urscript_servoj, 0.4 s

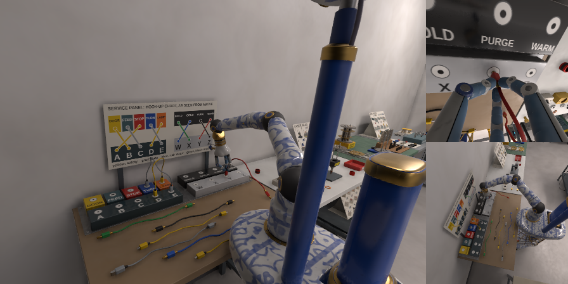R joints 40 64 57 70 116 -82 -49, 599 -176 92, -12 -24 -96, -35 -90 27, 8, tips 0 -10 147, 10 6 147, -12 7 147. Torso joints 578. Base. Camera -284 596 611, 76 -58 -30, -59 -81 6
servoj([0.6936, 1.1199, 0.9898, 1.2296, 2.0202, -1.4324, -0.8601])
rq_move(241)
set_thumb([0.000, -0.010, 0.147])
set_index([0.010, 0.006, 0.147])
set_middle([-0.012, 0.007, 0.147])
set_torso([0.578])
set_base([0.000, 0.000, 0.0000])

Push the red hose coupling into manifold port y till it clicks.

servoj([0.6899, 1.1264, 0.9863, 1.2285, 2.0170, -1.4281, -0.8568])
rq_move(255)
set_thumb([0.000, -0.003, 0.144])
set_index([0.001, 0.001, 0.143])
set_middle([-0.001, 0.001, 0.143])
set_base([0.000, 0.000, -0.0001])
